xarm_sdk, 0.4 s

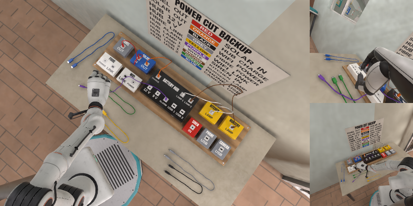R 409 447 139, 17 39 -90, 50 75 42, 8, tips 25 45 154, 25 88 157, 9 62 105, -14 57 94, -30 55 85. Base. Camera 529 49 1277, 7 13 -99, 86 -51 0
arm.set_servo_cartesian([408.8, 447.4, 138.9, 155.0, -4.0, 148.1])
arm.set_gripper_position(51)
arm.move_thumb(24.6, 45.4, 154.4)
arm.move_index(24.8, 87.8, 156.8)
arm.move_middle(9.3, 62.0, 105.0)
arm.move_ring(-14.0, 56.8, 94.0)
arm.move_little(-29.9, 55.4, 84.5)
base.move(0.0, 0.0, 0.0)

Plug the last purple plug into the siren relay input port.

arm.set_servo_cartesian([352.3, 482.7, 104.2, 162.1, -12.6, 143.3])
arm.set_gripper_position(50)
arm.move_thumb(24.6, 45.5, 154.4)
arm.move_index(24.8, 87.4, 156.7)
arm.move_middle(9.2, 61.9, 104.4)
arm.move_ring(-14.1, 56.9, 94.0)
arm.move_little(-29.6, 55.3, 84.5)
